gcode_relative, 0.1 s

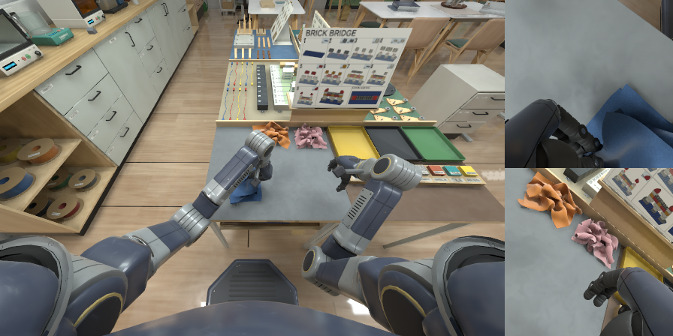R 431 -303 124, 0 1 -100, 100 0 0, 70, tips 15 4 124, 24 89 125, 6 89 125, -10 40 66, -21 39 60. L 480 1 54, 24 55 -80, 0 82 57, 0, tips 17 -41 125, 26 -51 126, 5 -48 125, -10 -43 56, -22 -42 51. Base. Head 0 54. Camera 106 -1 644, 58 0 -81, 0 -100 0

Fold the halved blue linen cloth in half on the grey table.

T1 G91 G1 X0.0 Y0.0 Z0.0 A0.0 B0.0 C0.0 S69.5
T2 G91 G1 X-0.3 Y-0.5 Z0.2
